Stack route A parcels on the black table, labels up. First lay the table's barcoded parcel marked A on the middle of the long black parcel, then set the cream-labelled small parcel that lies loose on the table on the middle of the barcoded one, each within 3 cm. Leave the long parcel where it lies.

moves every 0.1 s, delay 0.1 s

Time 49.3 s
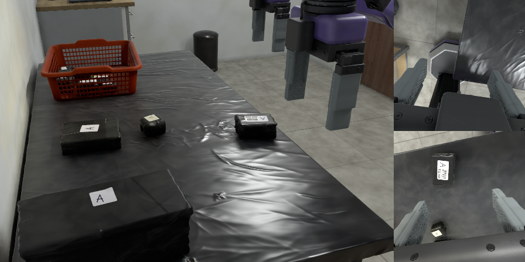C527 R541558483501600497531497405094e600543533 L540558376501600499470502595094e614482340

hold
R500501500500499500500
R499504501500495500500
R498510504501489501500
R497517507502480501500
R497525509503471502500
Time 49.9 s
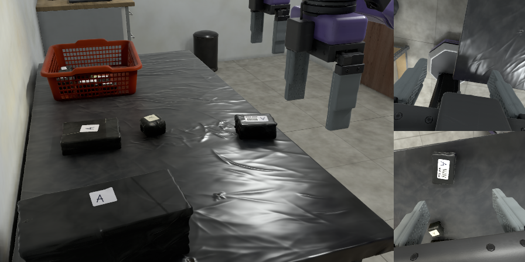C527 R540560483501600498537497407094e601543533 L540558376501600499470502595094e614482340

R496532511503462502500e516508504
R496539513504453503500
R497543515504446503500e526506505
R499546516505440504500e531504505
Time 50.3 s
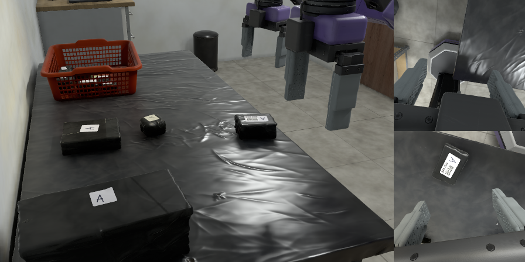C527 R540571487499600501572502431094e605546534 L540558377501600499470501595094e614482340

R501547516505436505500e536500505
R504547515506432505500e539496505
R507546513507430506500e540492503
R510542512509429506500e540487502
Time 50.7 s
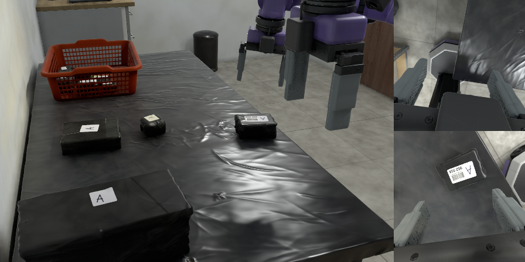C527 R542586492492600504600508495094e615546535 L540558377501600499470502595094e614482340

R512537511510430507500e539482500
R514532509510432507500e538478499
R514527508511435508500e536473496
R515522506511440508500e532471495
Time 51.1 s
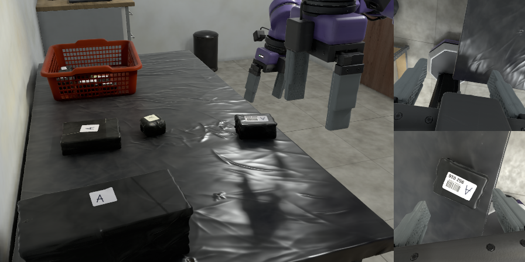C527 R547598497482598505574511566094e628542536 L540558377501600499470501595094e614482340

R514517504511445507500e527470495
R513512503511452507500e521472493
R511509502510458506500e517474493
R509506501508466505500
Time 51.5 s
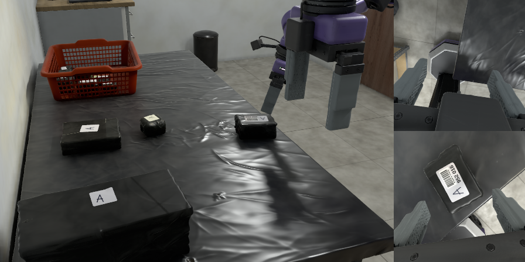C527 R551604500472596502522504597094e637532534 L540558377501600499470502595094e614482340

R507503500506475504500e509483495
R505502500504484503500
R503501500
R501501500501496501500
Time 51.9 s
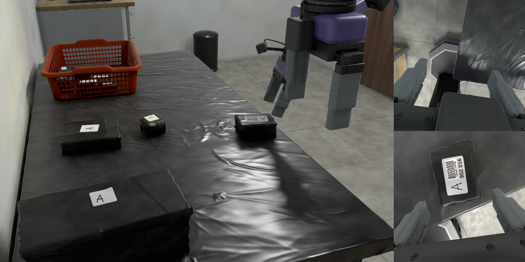C527 R553605500467594501495497600094e640527532 L540558377501600499470501595094e614482340

hold
hold
hold
R495505500500500503500
R489510499500501506500
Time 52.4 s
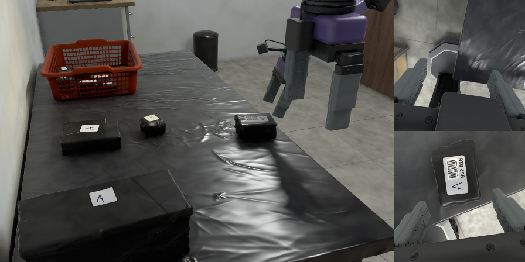C527 R553606500467594500492497600094e641526532 L540558377501600499470502595094e614482340

R483517498499501511500
R480520498499500514500
R481520498499500516500
R482519498499500515500
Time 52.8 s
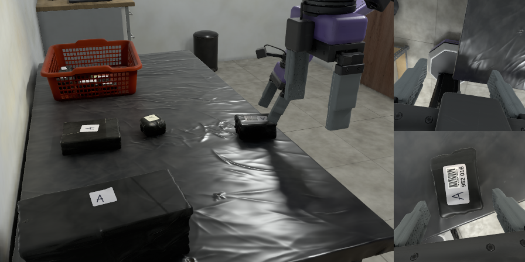C527 R549610500458591500493497600094e639529533 L540558377501600499470501595094e614482340

R484517498499500513500
R485517498499500511500
R488515498
R490513499
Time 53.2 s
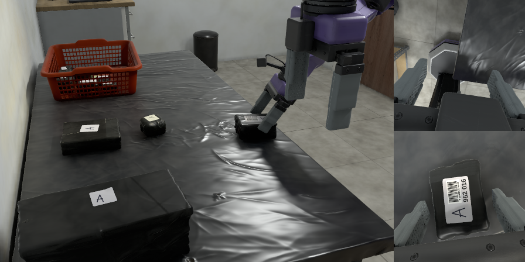C527 R544617500445584499494497600094e638534534 L540558377501600499470501595094e614482340

R494509500
R497505500
hold
hold
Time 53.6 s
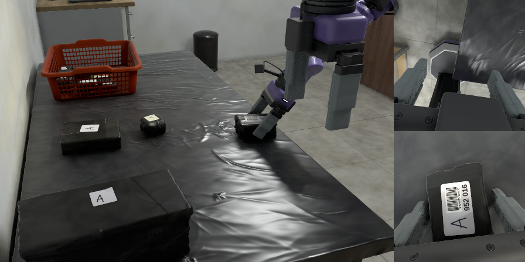C527 R541620500443582499494497600094e635536535 L540558377501600499470501595094e614482340

hold
R500500500500500500460
R500500500500500500460
R500500500500500500460
R500500500500500500490
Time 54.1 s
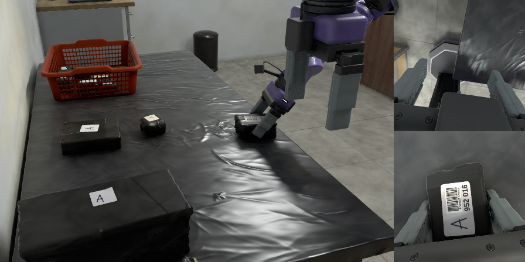C527 R541620500443582499494497600079e635537535 L540558377501600499470502595094e614482340

R500494499500500500490
R499485497500500500490
R495473492e501491499
R489462484
R482455473500499500500
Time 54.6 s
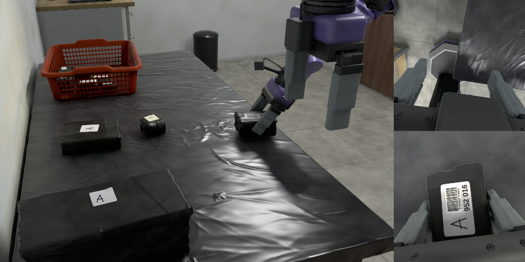C527 R541617499443582499494497600079e636535535 L540558377501600499470502595094e614482340

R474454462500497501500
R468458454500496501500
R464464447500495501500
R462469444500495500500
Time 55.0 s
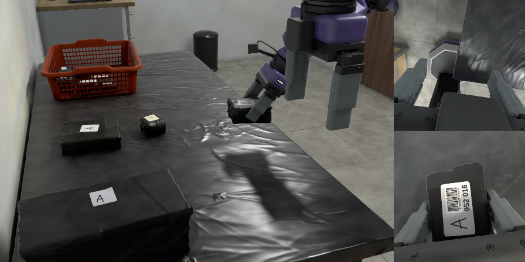C527 R534603489442582498492497600079e629535536 L540558377501600499470502595094e614482340

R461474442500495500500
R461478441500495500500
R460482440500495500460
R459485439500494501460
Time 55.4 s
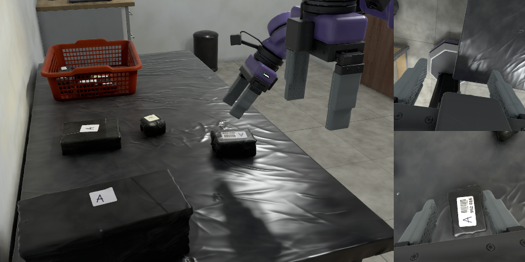C527 R521594471443582495486497599069e607539535 L540558377501600499470502595094e614482340

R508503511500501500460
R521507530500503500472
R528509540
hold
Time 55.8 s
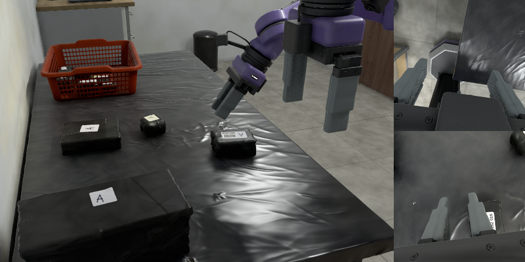C527 R517593466443582495485496599029e600540533 L539559376501600499470501595094e614482340

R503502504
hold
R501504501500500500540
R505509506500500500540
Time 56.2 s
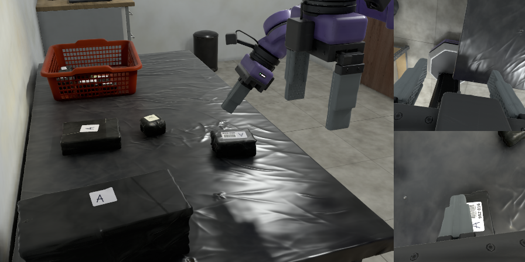C527 R519594469443582495486497599000e604540534 L539558376501600499470501595094e614482340

R508515509499500500540
R508520511500501500540
R508523511500501500539
R508523511
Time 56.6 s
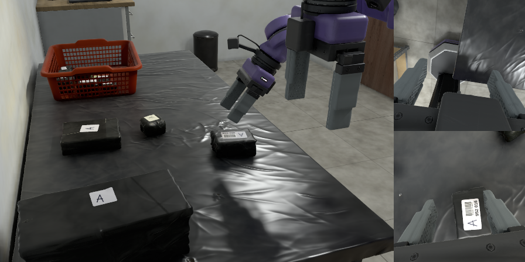C527 R521598472443582495486497599081e607540535 L540558377501600499470502595094e614482340

R509521510500501500500
R508517509
R505511506
R503507504
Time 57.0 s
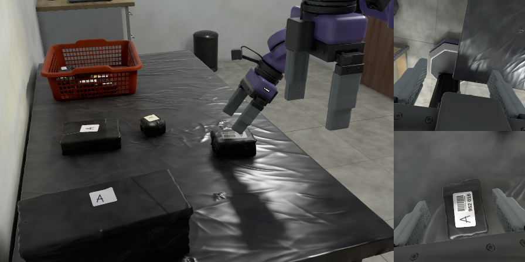C527 R524604475443582495487497599094e610539535 L540558377501600499470502595094e614482340

hold
hold
hold
hold
R499511499
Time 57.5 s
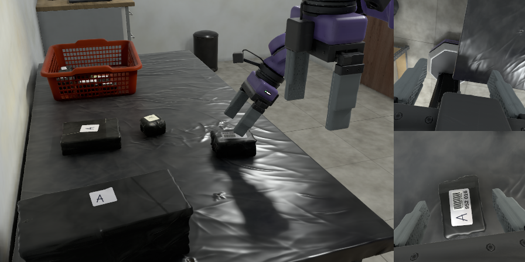C527 R525606476443582495488497599094e611539535 L540558377501600499470502595094e614482340

R497522499500499500500
R497532499
R498534500
R499530499
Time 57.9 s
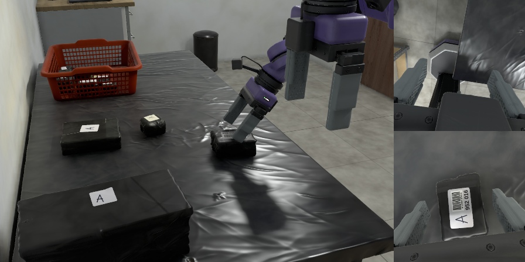C527 R524611476443582495487497599094e608540535 L540558377501600499470501595094e614482340

R500523500
R500514499
hold
hold
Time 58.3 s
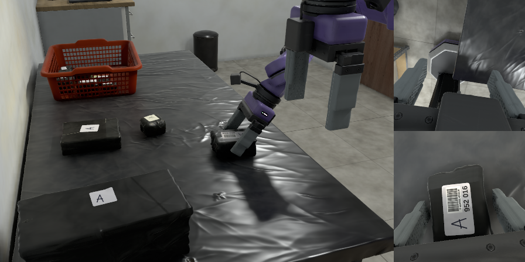C527 R524620476443582495487497599094e604541534 L540558377501600499470502595094e614482340

hold
hold
R500500500500500500460
R500500500500500500460
R500500500500500500460
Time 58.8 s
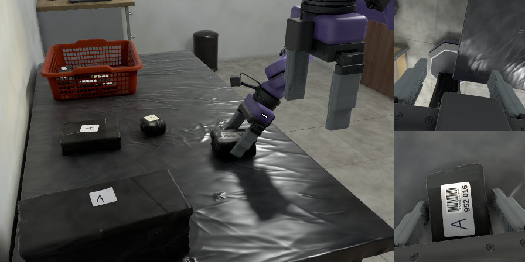C527 R524620476443582495487497599089e604541534 L540558377501600499470502595094e614482340

R500500500500500500490
R500495499500500500490
R499486497500500500490
R495473493
R491462486
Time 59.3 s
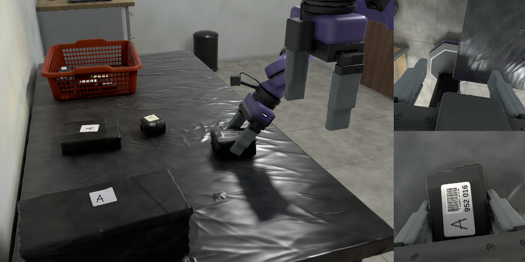C527 R524619475443582495487497599079e604541534 L540558377501600499470502595094e614482340

R484455476500499500500
R478454465500497500500
R471456457500496500500
R467461451500495500500
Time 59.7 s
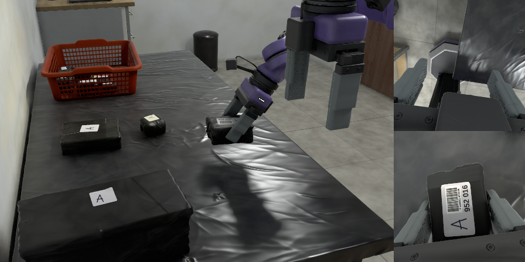C527 R519607469443582494486497599079e601541533 L540558377501600499470502595094e614482340

R464466447500495500500
R463471445500495501500e444501469 Le500500500
R463476443500495501500
R464479443499495501500
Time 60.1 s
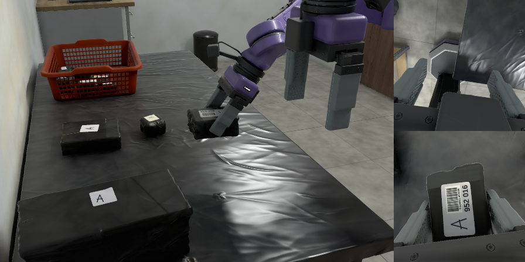C527 R508595454444582492481497598079e584541526 L540558377501600499470502595094e614482340

R464482442499495501500
R463483443499495501500
R461485442500495501500
R459487442500495501500
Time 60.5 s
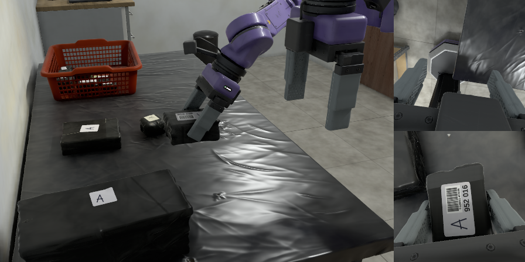C527 R495589434444582488475497597079e565541509 L540558377501600499470502595094e614482340

R458489440500495501500
R458491439500495501500e468500438
R458494437500495501500
R457496437500495501500
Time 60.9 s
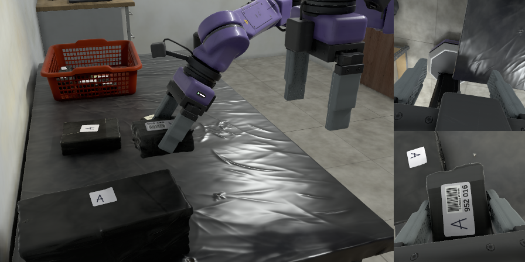C527 R483586417445582485470497595079e556540495 L540558377501600499470502595094e614482340

R458500440499495501500
R461505444
R467510452
R472514461500499501500
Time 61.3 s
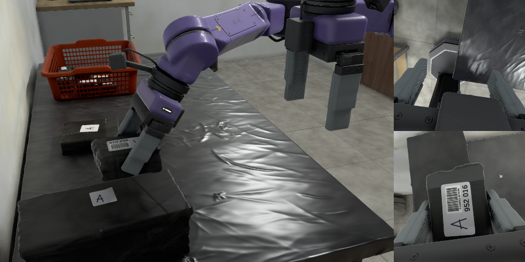C527 R469586398446582482465497594079e549541472 L540558376501600499470502595094e614483340

R479515471
R485515482
R490512491
hold
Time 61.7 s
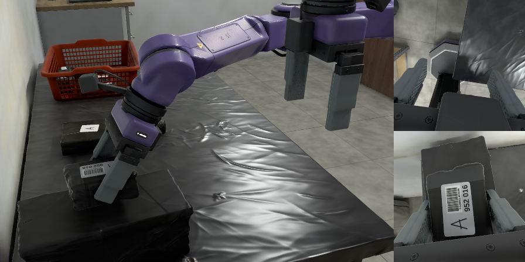C527 R461591386446582482464497593079e550544451 L540558376501600499470501595094e614483340

R497504500500500501500
hold
hold
hold
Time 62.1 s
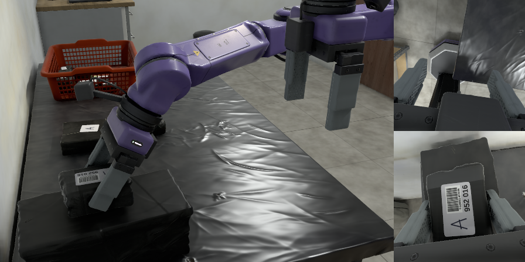C527 R460592386446582482464497593079e550545450 L540558377501600499470502595094e614483340

hold
R501502500
R501504500
R501506500
R501506501
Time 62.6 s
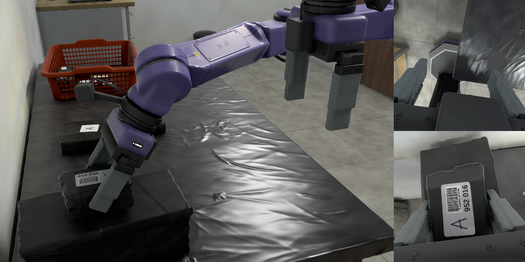C527 R460593386446582482464497593079e550545450 L540558377501600499470501595094e614483340

R501506501
R501505501
R501504501
hold
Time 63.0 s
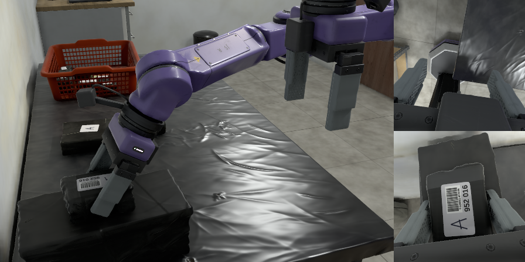C527 R460595386446582482464497593079e550546451 L540558377501600499470501595094e614483340

R500503500
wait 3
R500500500
hold
hold
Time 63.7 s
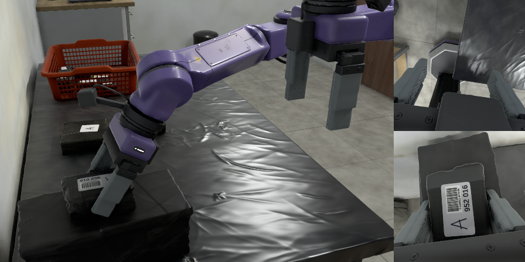C527 R461595386445582482464497593079e550546451 L540558377501600499470501595094e614483340

hold
hold
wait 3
R500500500500500500515
hold
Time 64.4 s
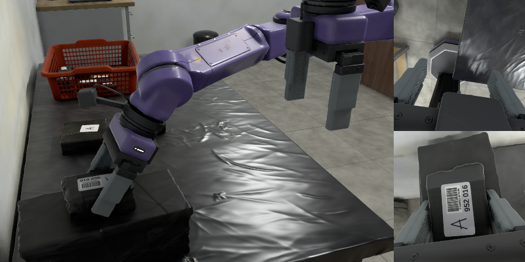C527 R461595386445582482464497593080e550546451 L540558377501600499470501595094e614483340

hold
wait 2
R504494502
R510487504
R517476508
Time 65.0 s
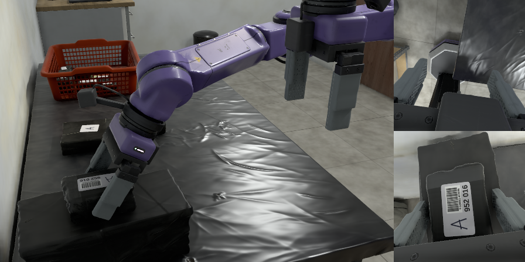C527 R461595386446582482464497593094e550546451 L540558376501600499470501595094e614483340

R524466510
R526463516
R525465522
R521474534
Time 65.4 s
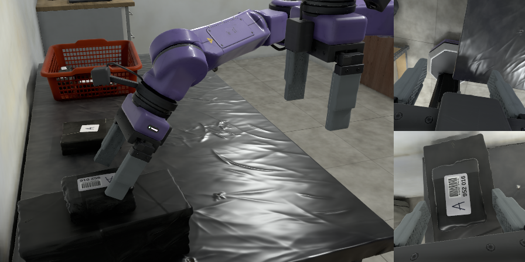C527 R467586389445582482464497593094e549541462 L540558377501600499470501595094e614483340

R517483547500499499500
R513492560
R510499568500498499500
R509505571500498499500
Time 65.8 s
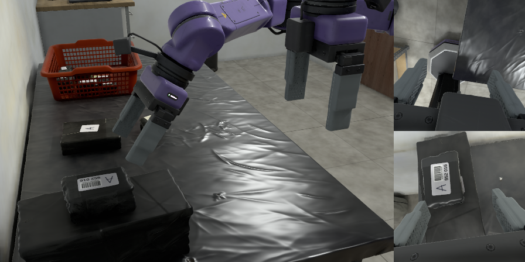C527 R473579401445581481464497593094e550537478 L540558376501600499470501595094e614483340

R507509572500497499500
R506513572500497499500
R505514572500497499500
R505515572500497500500
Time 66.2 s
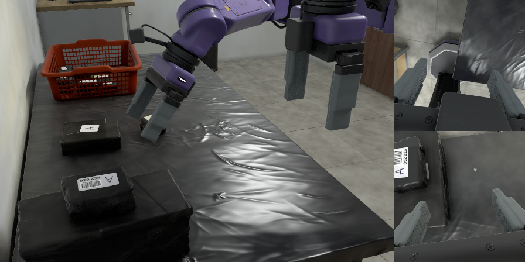C527 R475581424446582480461497592094e557538497 L540558377501600499470501595094e614483340

R505514571
R506515571500498500500
R508516570500498499500
R509517571500497499500
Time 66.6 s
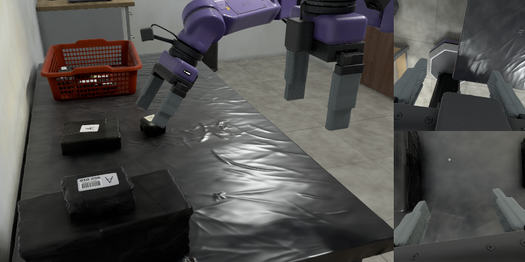C527 R477586449446581478458497591094e570540515 L540558377501600499470501595094e614483340

R509516570
R508515571500497500500
R508514571
R507515571501497500500
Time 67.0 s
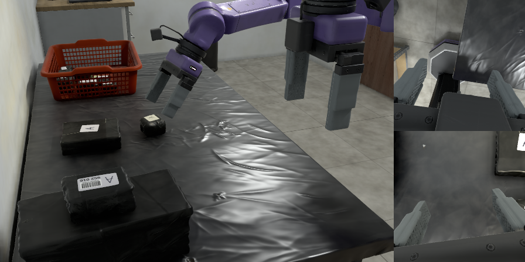C527 R480591469447582476456498590094e579541522 L540558377501600499470501595094e614483340

R505516570
R502517566500498500500
R500518561
R496519550500499500500
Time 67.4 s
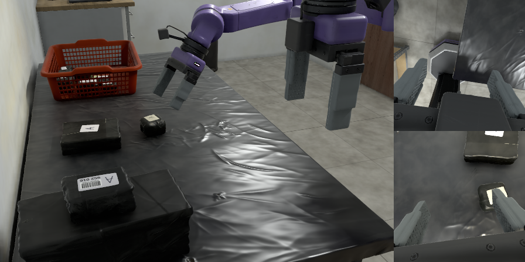C527 R482596491448582475453497588094e587541527 L540558377501600499470501595094e614483340

R492521538
R490521523
R490519511
R493512503
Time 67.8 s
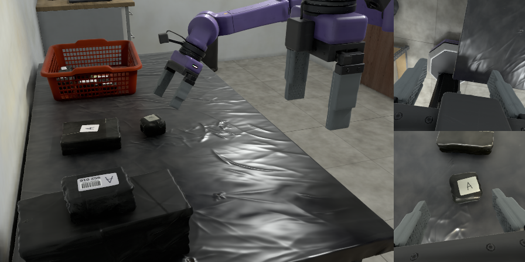C527 R480602505449582475453497588094e587542527 L540558377501600499470501595094e614483340

R496507500
hold
hold
hold
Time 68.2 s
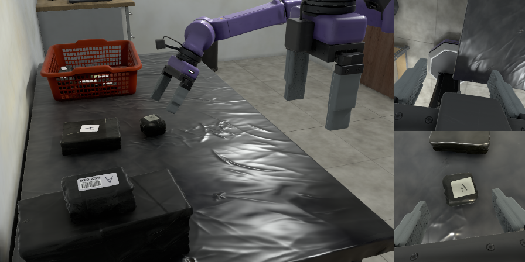C527 R478605506448582475453497588094e585543526 L540558377501600499470502595094e614483340

R497508497
R493517494
R488526492e484511489
R484528491
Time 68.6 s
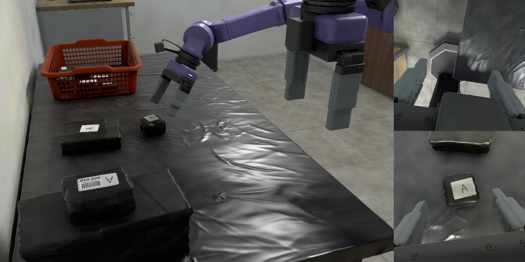C527 R477608505448582475453497588094e584543526 L540558377501600499470502595094e614483340

R484528491
R485524492
R489520494
R491515495
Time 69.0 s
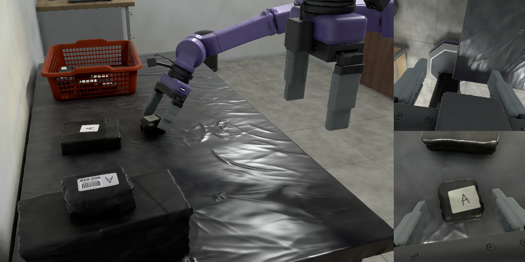C527 R472617503449582475453497588094e578547521 L540558377501600499470501595094e614483340

R495510497
hold
hold
hold
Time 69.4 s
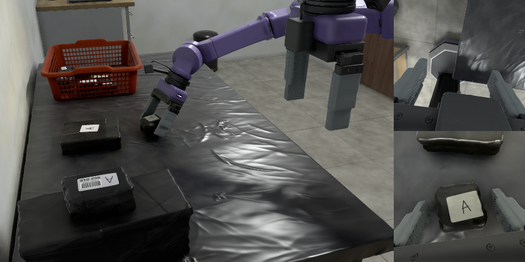C527 R470620502448582475453497588094e575549519 L540558377501600499470501595094e614483340

hold
R500500500500499500460
R500500500500499500460
R500499500500500500460
R500499500500500500460
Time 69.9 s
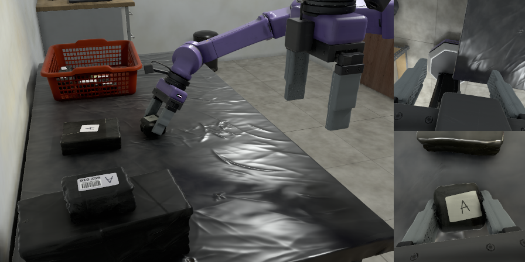C527 R470620502449582475452497588063e575549518 L540558377501600499470502595094e614483340

R500499500500500500490
R500500500500500500490
R500495499500500500490
R500486497
R500472494
R500459488
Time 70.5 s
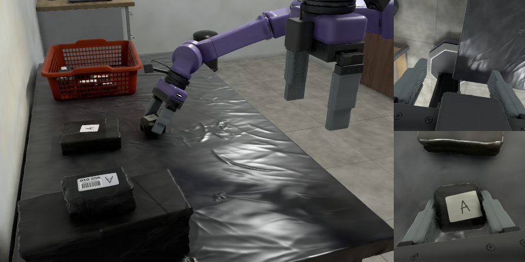C527 R470619502449582475452497588062e575548519 L540558377501600499470502595094e614483340

R499450479500501500500
R498445469
R496446458500502500500
R495450450500502500500
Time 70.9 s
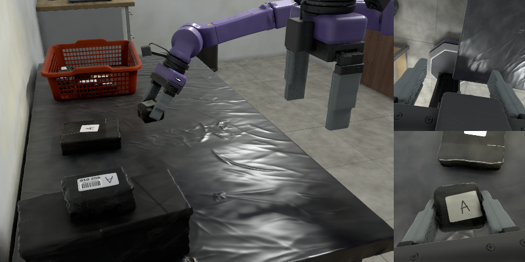C527 R469605496448582475453497588062e576544520 L540558377501600499470502595094e614483340

R495456443500502500500
R495461439500502500500e483492486
R496466435500503500500
R496470432
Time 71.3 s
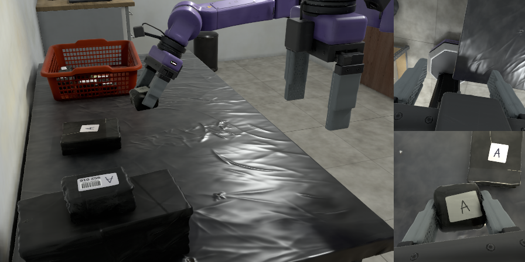C527 R468590479448582476455497589062e573540518 L540558377501600499470502595094e614483340

R495474430500503500500
R495478429
R495481428500503501500
R495484428
